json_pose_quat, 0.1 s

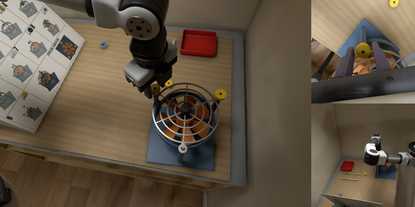R 523 -221 187, 0 0 -100, 73 -69 0, 35. Base. Camera 274 -255 605, 44 7 -90, 2 -100 -6
{"arm": {"position": [0.523, -0.221, 0.187], "rotation": [0.000, 0.919, 0.395, 0.000], "gripper": 0.035}, "base": [0.000, 0.000, 0.000]}

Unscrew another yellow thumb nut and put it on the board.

{"arm": {"position": [0.523, -0.221, 0.188], "rotation": [0.000, 0.956, 0.293, -0.001], "gripper": 0.041}}
